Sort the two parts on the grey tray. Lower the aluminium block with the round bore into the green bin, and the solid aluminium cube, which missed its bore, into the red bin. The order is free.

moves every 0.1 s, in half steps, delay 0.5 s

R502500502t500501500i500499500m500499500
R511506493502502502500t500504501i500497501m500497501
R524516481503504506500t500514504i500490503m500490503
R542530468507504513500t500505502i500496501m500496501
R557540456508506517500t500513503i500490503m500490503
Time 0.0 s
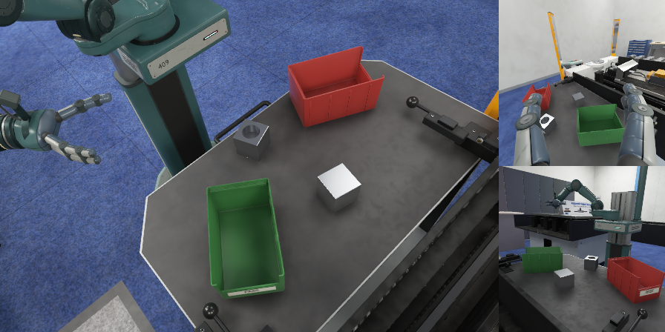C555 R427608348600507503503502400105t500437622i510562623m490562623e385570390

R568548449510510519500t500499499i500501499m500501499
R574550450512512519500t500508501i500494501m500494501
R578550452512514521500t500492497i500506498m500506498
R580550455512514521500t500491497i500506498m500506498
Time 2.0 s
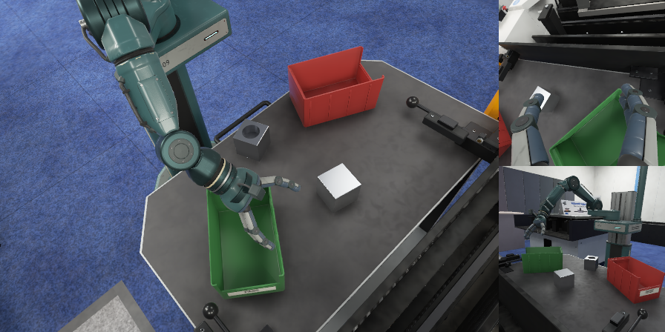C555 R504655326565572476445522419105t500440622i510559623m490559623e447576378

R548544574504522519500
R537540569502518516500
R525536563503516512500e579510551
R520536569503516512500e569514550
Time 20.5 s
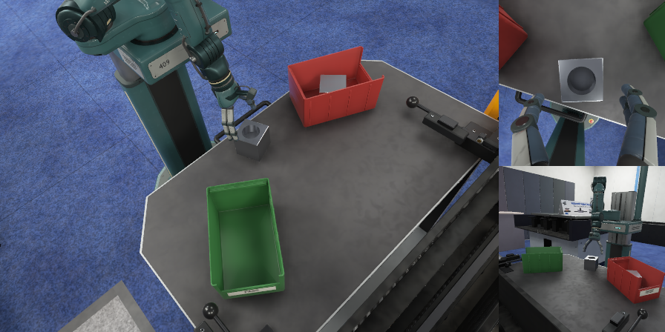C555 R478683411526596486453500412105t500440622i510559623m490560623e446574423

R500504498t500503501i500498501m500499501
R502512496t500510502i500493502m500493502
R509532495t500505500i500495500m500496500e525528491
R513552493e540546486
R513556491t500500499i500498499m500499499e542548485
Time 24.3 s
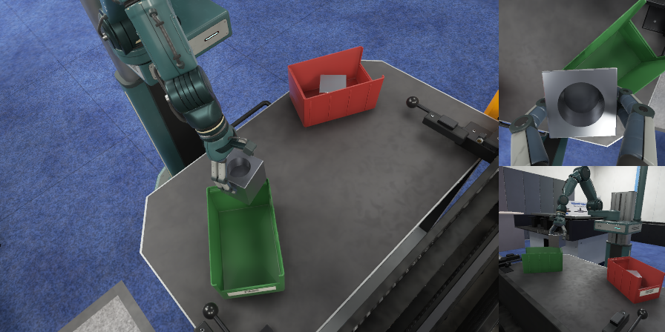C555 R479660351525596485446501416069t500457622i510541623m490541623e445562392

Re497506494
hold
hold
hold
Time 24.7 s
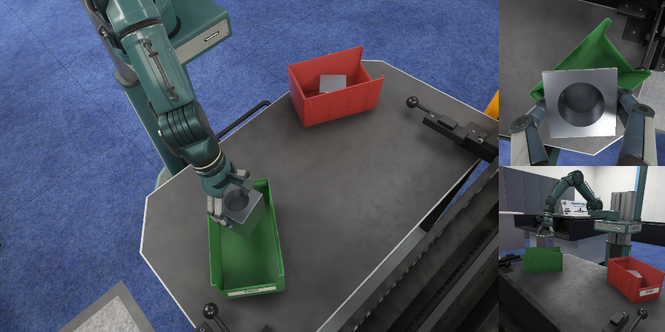C555 R478662333524596485444501417069t500457622i510541623m490541623e445570381

hold
hold
R499492506
hold
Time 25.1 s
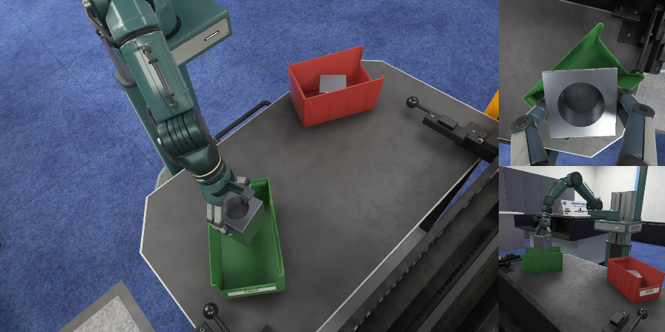C555 R478662331524596484444500417069t500457622i510541623m490541623e445570381

R499492506
hold
R500492504
hold
R498502502
R496524502
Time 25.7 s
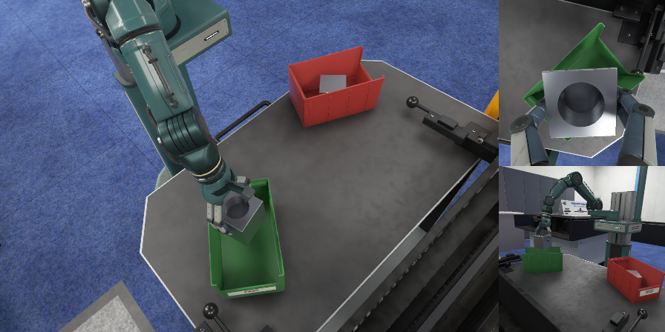C555 R478662331524596484444500417069t500457622i510541623m490541623e445570381

R496550502
R496572502
R498584502
R496586504
R496576504
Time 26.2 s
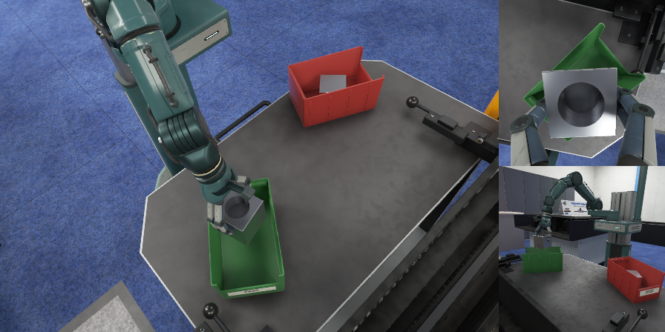C555 R478663331524596484444500417069t500457622i510541623m490541623e445572380

R498562504
R498544504
R498530504
R498518502
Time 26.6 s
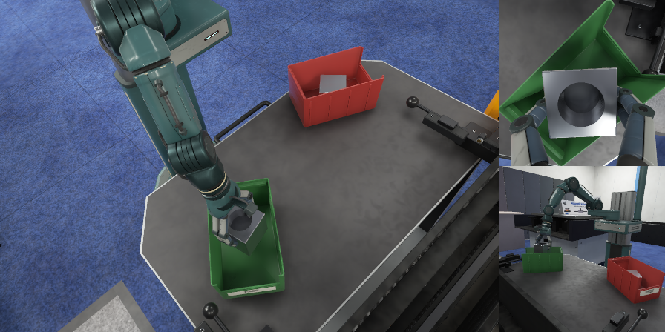C555 R478678331524596484444500417069t500457622i510541623m490541623e447580375

R500510504
R500502504
hold
hold
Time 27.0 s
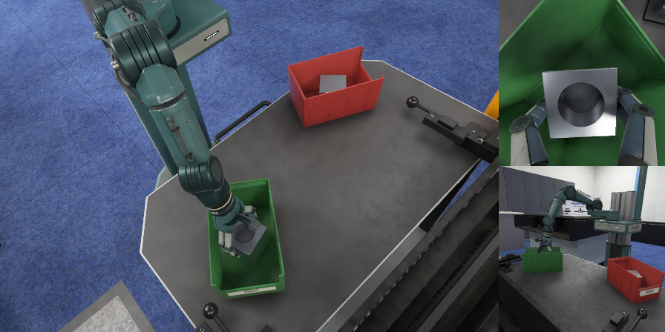C555 R478694331524596484444500417069t500457622i510541623m490541623e449592371

R500502502t500518499i500484499m500485499
Rt500501500i500500501m500500501
Rt500499500i500502500m500502500
Rt500497500i500503500m500503500
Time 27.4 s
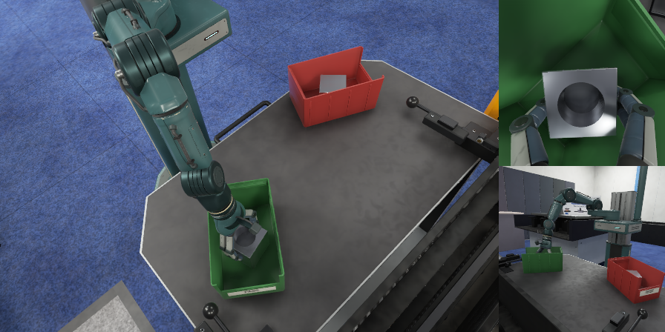C555 R478697331524596483444500417069t500457622i510541623m490541623e449595370

Rt500497500i500503500m500503500
R498496502t500492500i500507500m500507500
R498484504
R500468504t500495500
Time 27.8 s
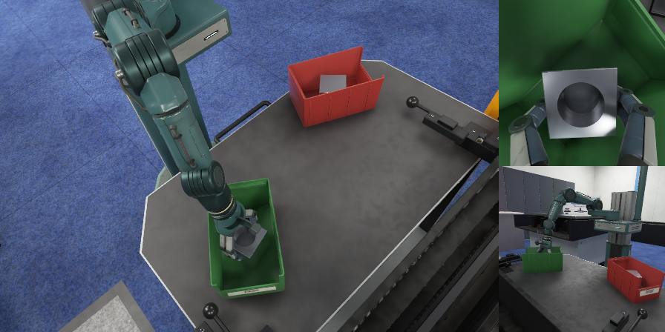C555 R478697331524596483444500417073t500455622i510543623m490543624e449596370

R500448502t500499500
R500432502500500502500
R500418502
R500410504t500497500i500504500m500504500
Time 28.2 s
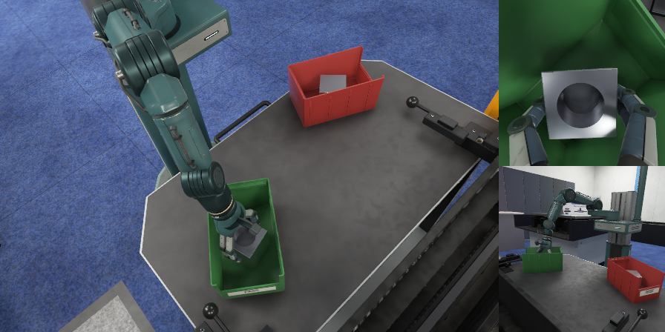C555 R478697331524596484444500417082t500450622i510548624m490548624e449596370

R495406506t500489500i500512500m500512500
R493408511t500489500i500511500
R488420519i500508500e476450538
R485434523
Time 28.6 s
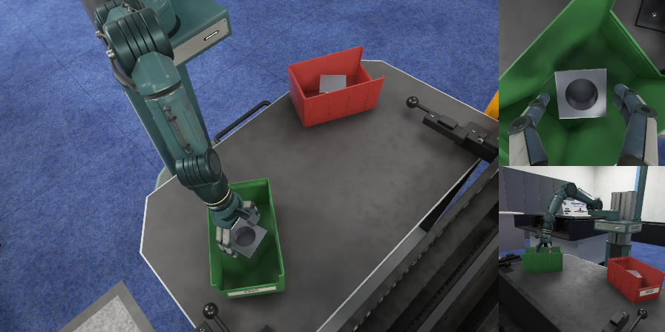C555 R478683331524596483444500417088t500448622i510550623m490551624e448583373

R485450523
R490468519
R495484511
hold
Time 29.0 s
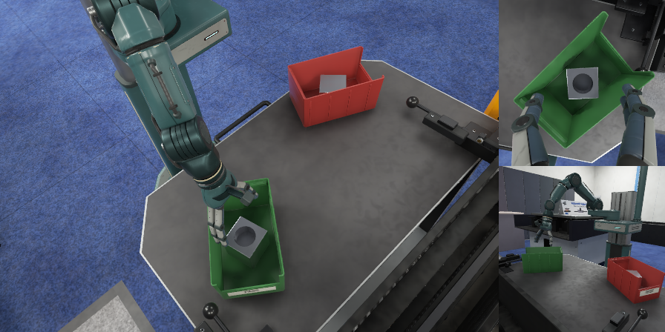C555 R477666333524596483443499417105t500438622i510562623m490562623e446573379

hold
hold
hold
hold
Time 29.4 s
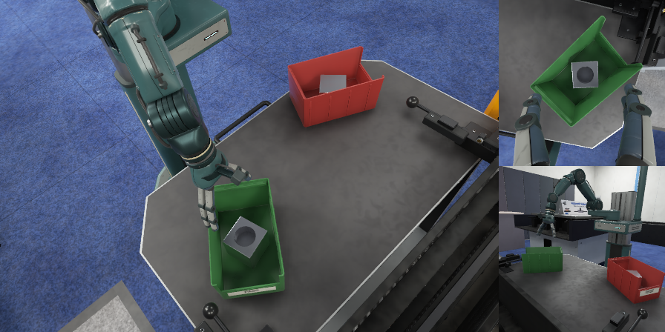C555 R474657337523596483444499417105t500436622i510563623m490563624e442565385

hold
R498500502
hold
hold
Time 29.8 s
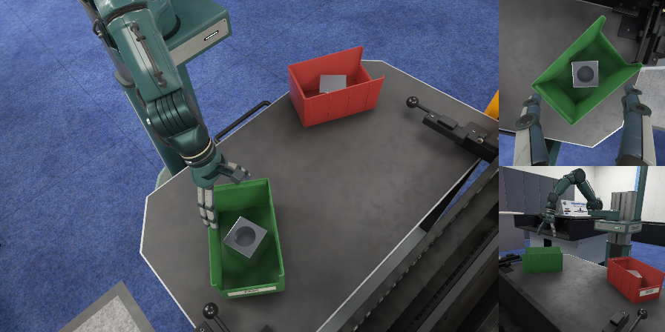C555 R474657337523596484444500417105t500436622i510563623m490563624e441565386

hold
hold
hold
hold
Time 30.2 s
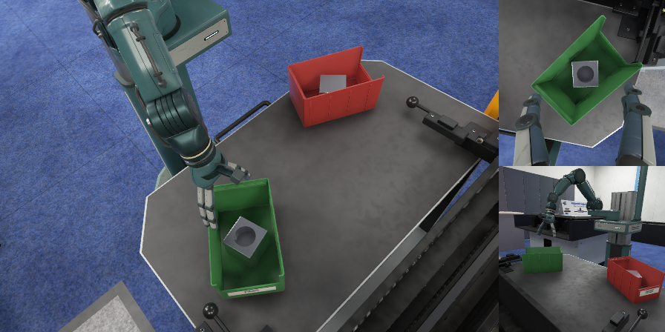C555 R474657337523596484444500417105t500436622i510563623m490563624e441565386

done
